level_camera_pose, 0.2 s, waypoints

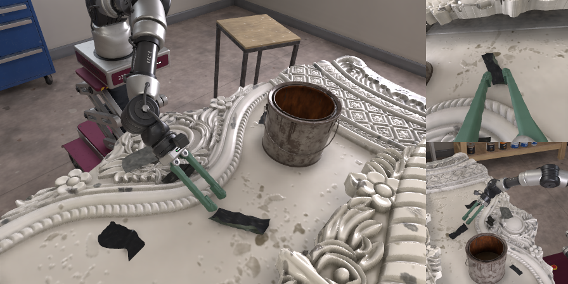R 24 591 448, 67 62 -40, -50 -2 -87, 27. Camera 1370, 2 67 74, 100 -3 0
R506648362567562460450498413027

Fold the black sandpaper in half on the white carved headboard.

R505648362569563465455499411027
